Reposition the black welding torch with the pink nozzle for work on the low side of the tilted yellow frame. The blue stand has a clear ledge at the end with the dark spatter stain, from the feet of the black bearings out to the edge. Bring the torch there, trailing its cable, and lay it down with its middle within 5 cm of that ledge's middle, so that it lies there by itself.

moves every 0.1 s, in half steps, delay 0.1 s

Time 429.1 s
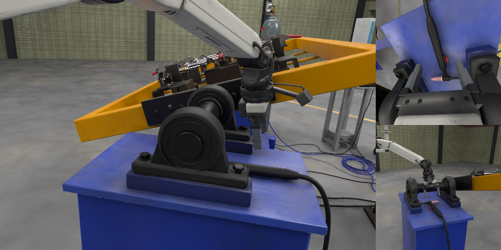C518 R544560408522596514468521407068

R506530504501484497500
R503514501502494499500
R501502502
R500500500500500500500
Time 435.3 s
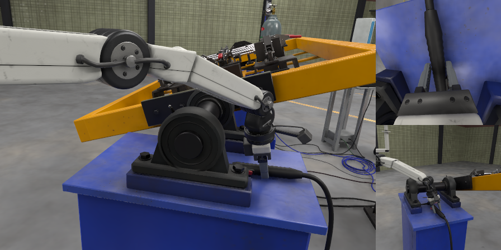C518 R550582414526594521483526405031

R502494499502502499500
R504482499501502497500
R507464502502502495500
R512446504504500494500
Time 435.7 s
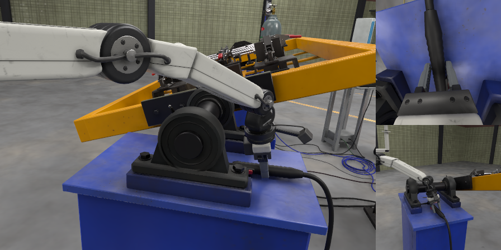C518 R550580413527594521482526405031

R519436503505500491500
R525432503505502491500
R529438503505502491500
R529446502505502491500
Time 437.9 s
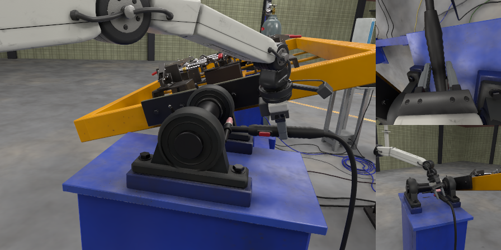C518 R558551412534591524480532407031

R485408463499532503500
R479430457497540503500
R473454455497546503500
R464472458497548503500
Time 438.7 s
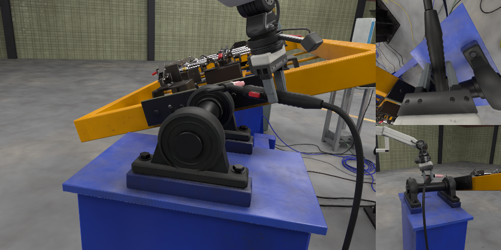C518 R543530397535594501429527435031

R402484487501548502500
R395486494498546501500
R390490500498544501500
R387492508500540500500
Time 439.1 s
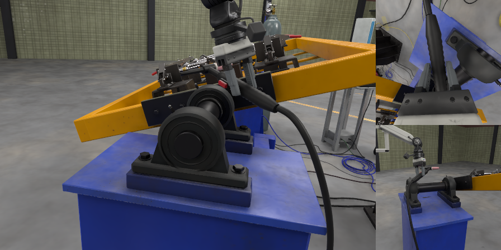C518 R526528395533594491413527459030

R387492512500536500500
R388494516498530501500
R390496522499526503500
R393498527501520502500
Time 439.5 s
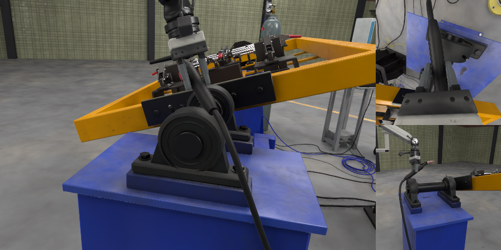C518 R499527398530594482405527485029

R394502531500516500500
R394504536500514500500
R394510537500512500500
R401524539501512502500
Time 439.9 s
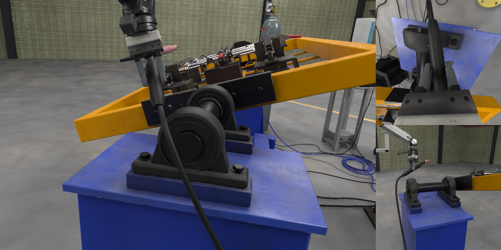C518 R477528405528594479404527496029

R413544541499510503500
R435566543499508503500
R455586539501506502500
R479598534501504502500
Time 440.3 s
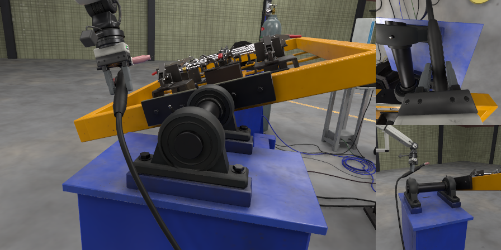C518 R461539413525594477404526502029

R497602529
R507604528
R508602525
R507594519
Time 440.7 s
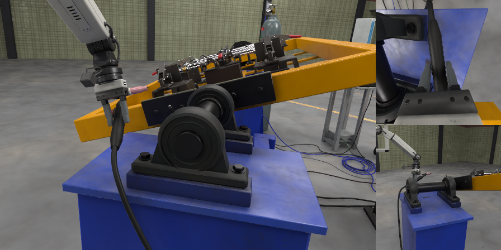C518 R460562420525594476403526503029

R505582513
R501562508
R500544504
R499530503
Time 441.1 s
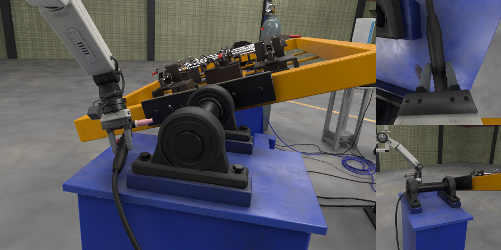C518 R461577422525594475403526502029

R499522503
R499512503
R499504503504502500500
hold
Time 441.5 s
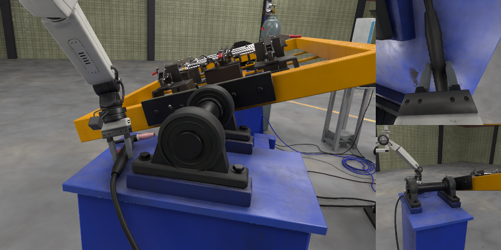C518 R461581422525594475403526502029

hold
R500498500500500500500
hold
hold
hold
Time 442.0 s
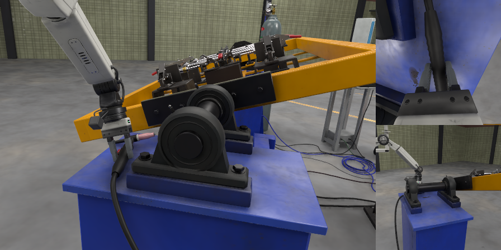C518 R461581422525593475403526501029

R500498500
hold
hold
hold
R500498500500500500500
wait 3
R500500500500500500514
R500500500500500500510
hold
hold
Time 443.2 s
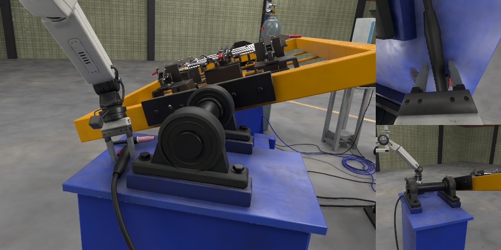C518 R461581422525593475403526501039

hold
R494488502504504500500
R488472503
R483446500
R477424496
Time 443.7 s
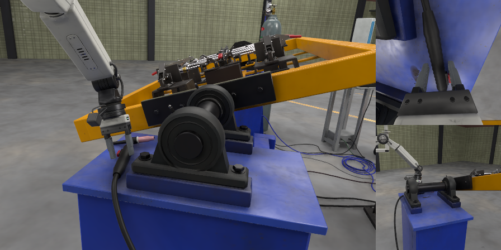C518 R459577422525594476403526503039

R474410489
R473410481
R474424478
R480444482
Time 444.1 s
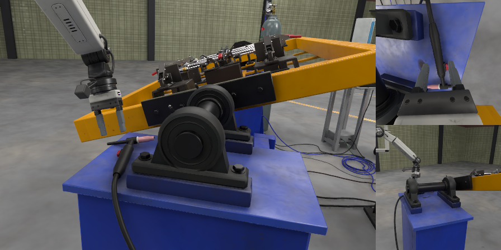C518 R454560420525594477403526503039

R490470491
R497488497
R499498498500500500500
hold
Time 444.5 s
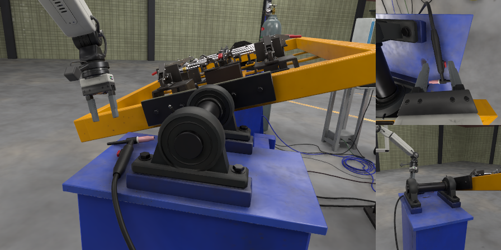C518 R452553417525594476403526503039

hold
hold
hold
hold
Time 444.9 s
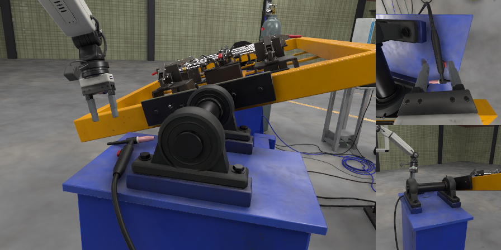C518 R452553417525594477403526503039

hold
hold
hold
hold
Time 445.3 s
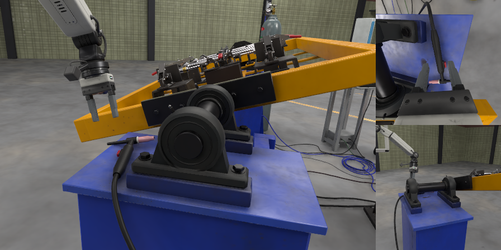C518 R452553417525594476403526503039

done
